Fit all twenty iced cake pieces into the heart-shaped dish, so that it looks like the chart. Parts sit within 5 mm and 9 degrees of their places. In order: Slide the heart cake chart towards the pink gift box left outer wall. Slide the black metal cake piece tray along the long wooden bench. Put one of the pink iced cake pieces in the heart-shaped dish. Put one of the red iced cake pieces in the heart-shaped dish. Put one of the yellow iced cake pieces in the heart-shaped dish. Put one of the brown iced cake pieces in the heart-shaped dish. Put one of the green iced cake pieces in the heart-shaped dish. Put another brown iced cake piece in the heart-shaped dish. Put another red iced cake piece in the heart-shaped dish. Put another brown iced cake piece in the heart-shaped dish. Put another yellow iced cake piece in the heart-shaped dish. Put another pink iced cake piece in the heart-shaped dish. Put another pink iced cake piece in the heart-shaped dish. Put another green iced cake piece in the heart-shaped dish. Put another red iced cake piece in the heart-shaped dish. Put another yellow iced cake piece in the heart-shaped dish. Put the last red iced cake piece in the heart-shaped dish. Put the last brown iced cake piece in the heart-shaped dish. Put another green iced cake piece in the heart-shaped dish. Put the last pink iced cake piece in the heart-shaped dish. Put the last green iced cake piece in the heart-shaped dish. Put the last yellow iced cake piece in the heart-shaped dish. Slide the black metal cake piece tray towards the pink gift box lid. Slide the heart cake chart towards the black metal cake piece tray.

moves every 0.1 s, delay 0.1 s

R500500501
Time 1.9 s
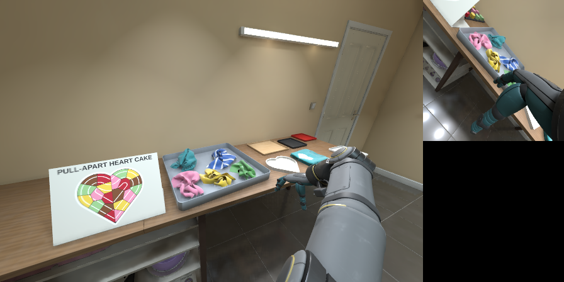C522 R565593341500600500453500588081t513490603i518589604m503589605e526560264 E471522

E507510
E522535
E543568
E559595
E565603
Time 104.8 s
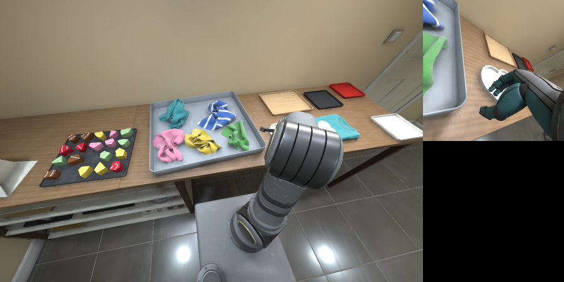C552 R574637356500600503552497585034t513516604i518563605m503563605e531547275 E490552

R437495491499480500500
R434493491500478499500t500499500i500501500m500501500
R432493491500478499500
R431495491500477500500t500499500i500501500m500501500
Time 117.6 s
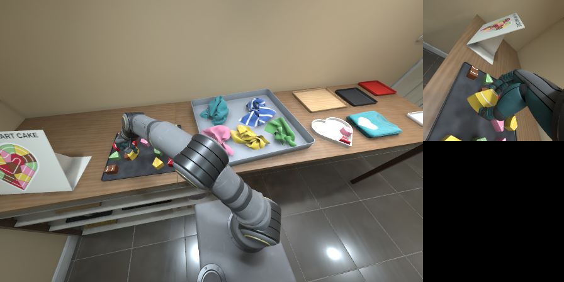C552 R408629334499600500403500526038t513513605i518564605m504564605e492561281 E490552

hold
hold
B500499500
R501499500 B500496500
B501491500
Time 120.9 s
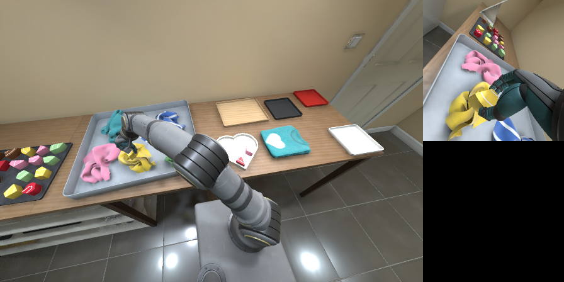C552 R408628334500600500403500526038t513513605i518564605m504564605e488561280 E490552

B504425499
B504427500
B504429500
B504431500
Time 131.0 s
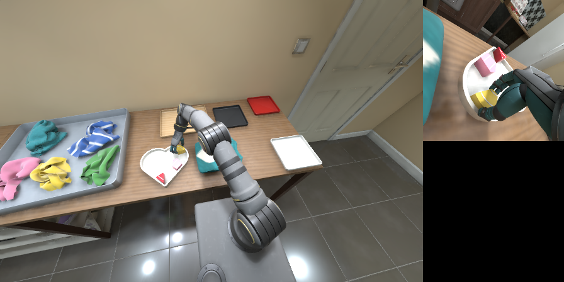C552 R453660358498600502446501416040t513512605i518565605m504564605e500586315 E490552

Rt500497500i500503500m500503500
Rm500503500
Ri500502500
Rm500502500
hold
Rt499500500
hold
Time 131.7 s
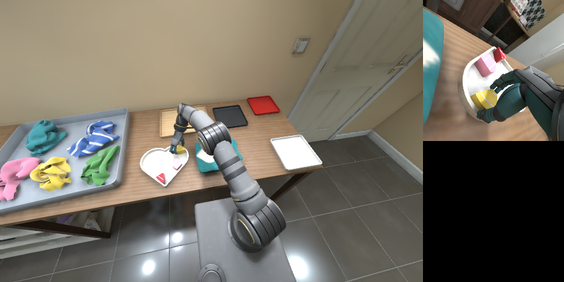C552 R453660358498600502446501416048t513509605i518569605m504570605e499586315 E490552

hold
R501494500
R501488500
R499475499499501500500
R495463496499504500500t500499500i500501500m500501500
R484456489499510499500
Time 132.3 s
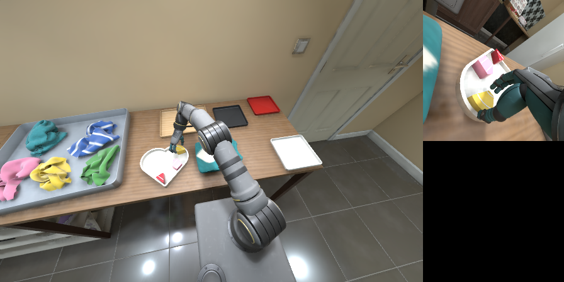C552 R453656358498600502445500416048t512509605i518569605m504570605e500585315 E490552

R474454480499516499500i500502500
R465456474499520499500i500501500
R461458471499523499500t500499499i500501500m500501500
R460460471499524499500t500499499e495471469
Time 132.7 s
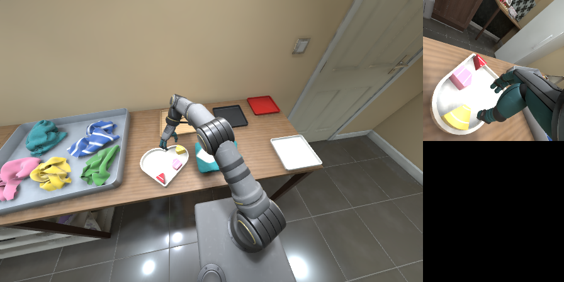C552 R445642352499600501433501426050t512508605i518571605m504570605e500576310 E490552

R460462470498524499500t500498500i500501500m500502500e495473468
R460467470498524500500e495477469
R460473470499524500500i500502500
R460482470499525500500
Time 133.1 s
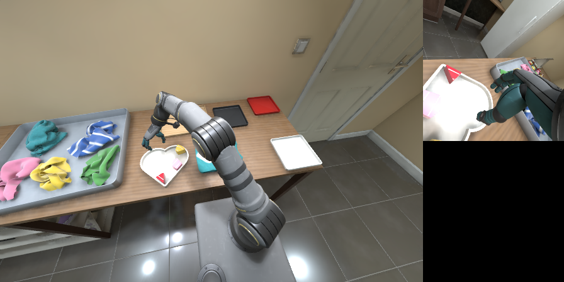C552 R433631343501600500416500445053t512506604i518572605m504572605e498568300 E490552

R460489470500525500500t500499500m500501500
R460494470500525501500
R460497470500524501500i500501500m500501500
R463499471500522501500
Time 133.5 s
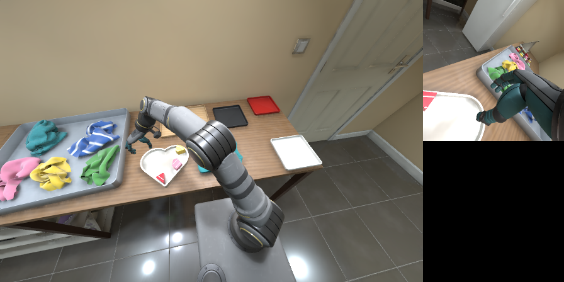C552 R420628334501600499405501469055t512506604i518573605m504573605e497563292 E490552

R467499474500520501500
R474499479500516501500
R482499485500511501500
R490499492500507500500
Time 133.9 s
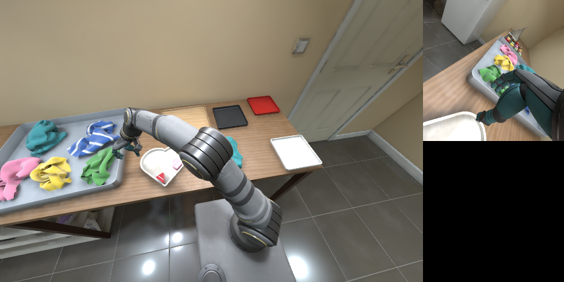C552 R409628326500600499401500490055t512505604i518574605m504573605e494561286 E490552

hold
R499499500500501500500
hold
hold
hold
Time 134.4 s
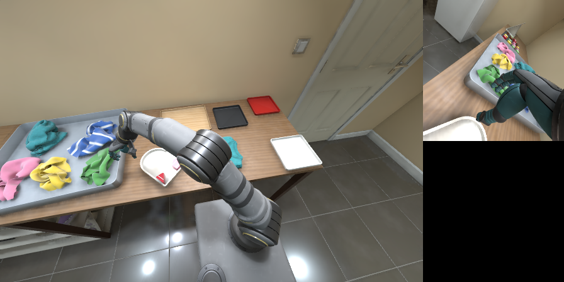C552 R408628325500600499400500494055t512505604i518574605m504573605e493561284 E490552

hold
R501500500
B500504500
B500508500
B500513500
B500517500
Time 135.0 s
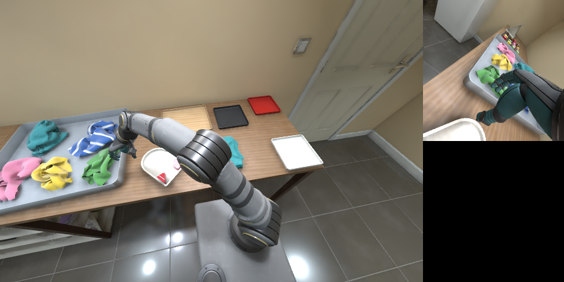C552 R407628325500600499400500493055t512505604i518574605m504573605e494561284 E490552

B500522500
B499526500
B499531500
B499535500
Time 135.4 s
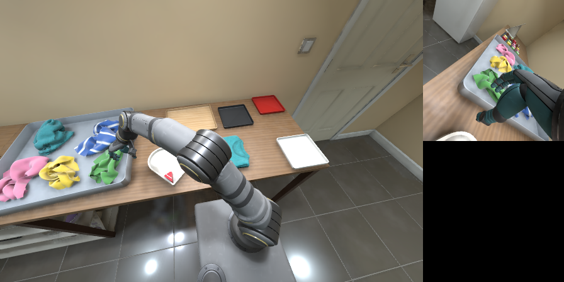C552 R407628325500600499400500493055t512505604i518574605m504573605e495561284 E490552

B500539500
B500543500
B499546500
B499550500
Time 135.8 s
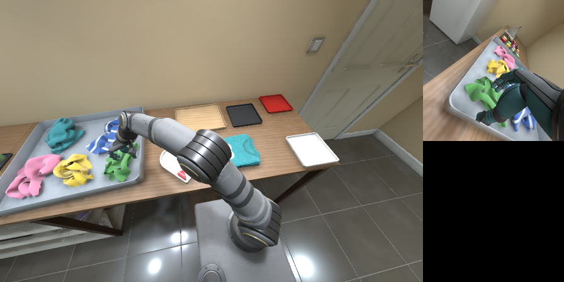C552 R407628325500600499400500493055t512505604i518574605m504573605e495561284 E490552

B499554500
B499557500
B499560501
B499563501
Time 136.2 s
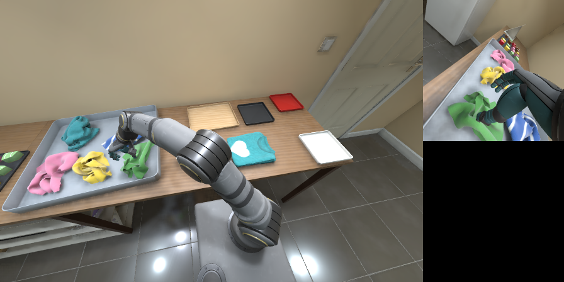C552 R407628325500600499400500494055t512505604i518574605m504573605e496561284 E490552

B499566500
B499569500
B499571500
B499573500
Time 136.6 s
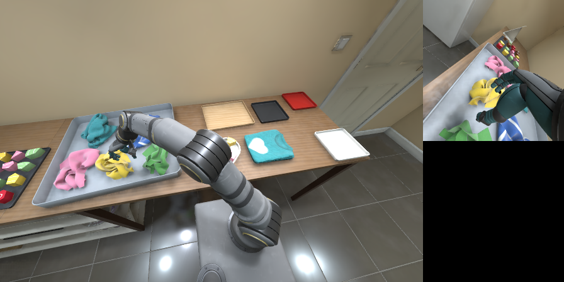C552 R407628325500600499400500493055t512505604i518574605m504573605e497561284 E490552

B499575500
B499577500
B499578500
B499579500
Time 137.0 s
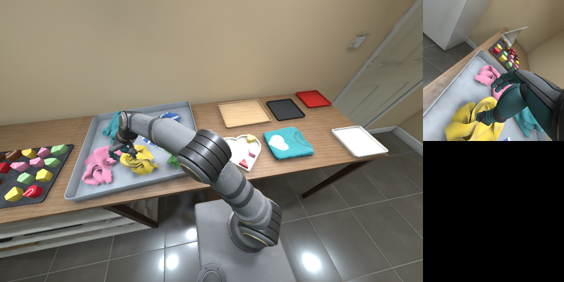C552 R407628325500600499400500493055t512505604i518574605m504573605e497561285 E490552

B499580501
B498581501
B498581500
B499581500
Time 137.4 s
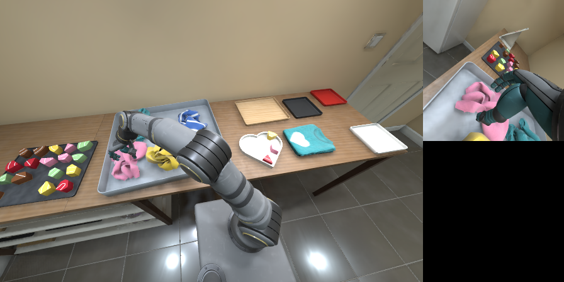C552 R407628325500600499400500493055t512505604i518574605m504573605e497561285 E490552

R501499501 B499581500
B499581500
B499580500
B499579500
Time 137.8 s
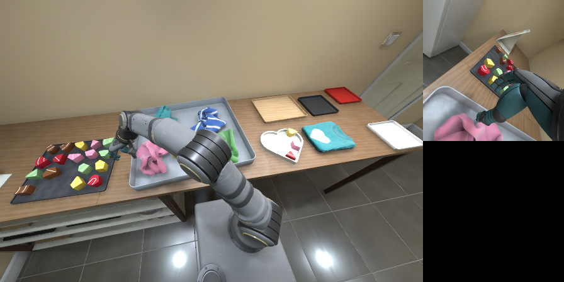C552 R407628325500600499400500494055t512505604i518574605m504573605e497561285 E490552

B499578500
B499577500
B499575501
B499573501
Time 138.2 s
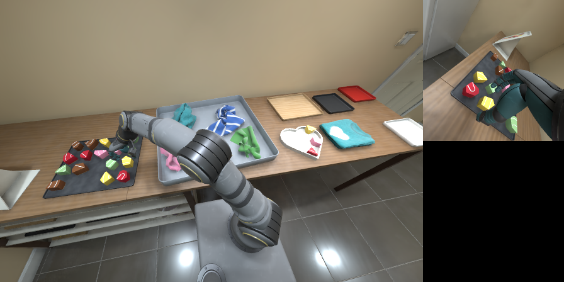C552 R408628325500600499400500494055t512505604i518574605m504573605e497561285 E490552

B499571500
B499568500
B499566500
B499563500
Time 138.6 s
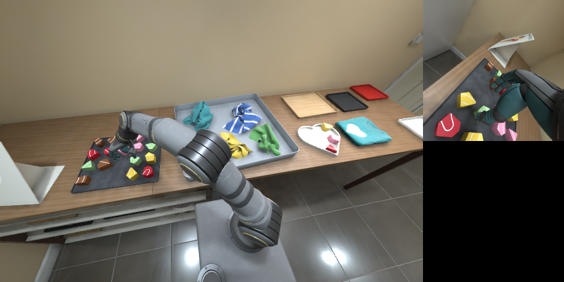C552 R408628325500600499400500494055t512505604i518574605m504573605e497561285 E490552

B499560500
B499557500
B499554500
B499550500
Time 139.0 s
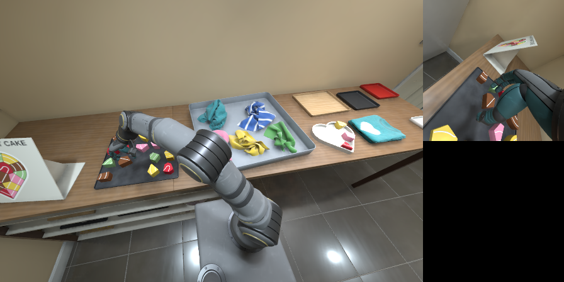C552 R408628325500600499400500494055t512505604i518574605m504573605e496561284 E490552

B499546500
B499543500
B500539500
B500535500
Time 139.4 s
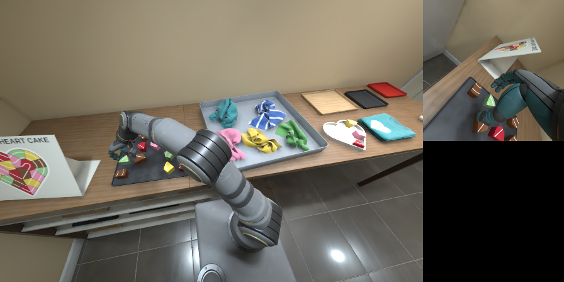C552 R408628325500600499400500494055t512505604i518574605m504573605e496561284 E490552

B500530500
B499526501
B499521501
B499517500
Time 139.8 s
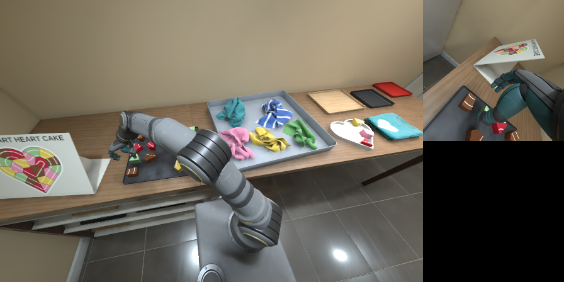C552 R408628325500600499400500494055t512505604i518574605m504573605e495561284 E490552

B500513500
B500509500
hold
hold
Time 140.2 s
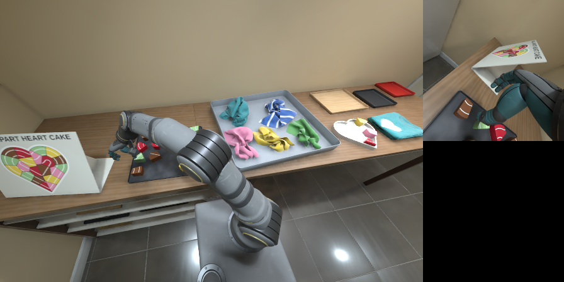C552 R408628325500600499400500494055t512505604i518574605m504573605e494561284 E490552

hold
hold
hold
R500503501
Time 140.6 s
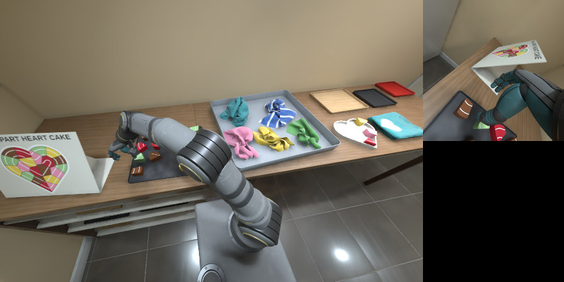C552 R407628325500600499400500494055t512505604i518574605m504573605e493561284 E490552

R499508501
R497519501
R495529501500501500500
R495540501
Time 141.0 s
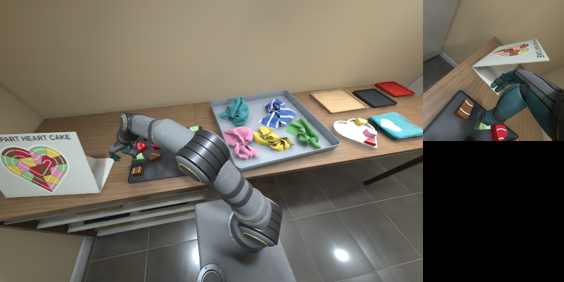C552 R407631325500600499400500494055t512505604i518574605m504573605e493562284 E490552

R496546502
R498548502
R500545501
R501535500
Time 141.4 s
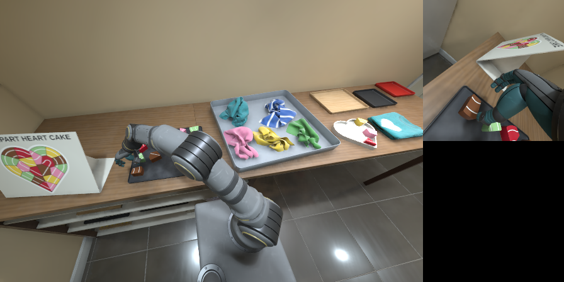C552 R405645325501600499400501494056t512505604i518574605m504573605e489566287 E490552

R501525500
R501514501
hold
hold
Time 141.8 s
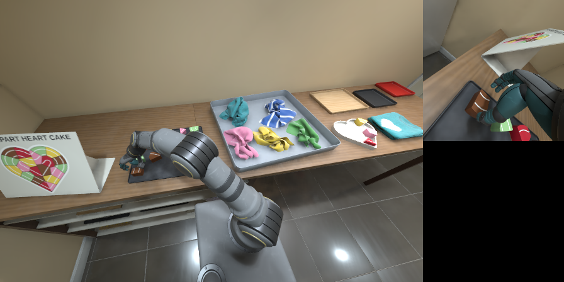C552 R405653325500600499400500494056t512505604i518574605m504573605e488569290 E490552

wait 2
R501500500
R501502501
R500505501501500501500
R500508501
R500511501
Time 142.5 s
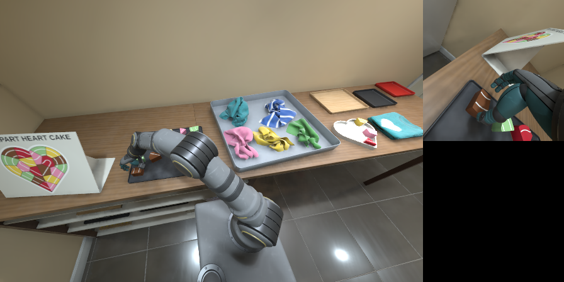C552 R405654326500600499400500494056t512505604i518574605m504573605e487570290 E490552

R501513501
R501514501
R501513501
R501510501
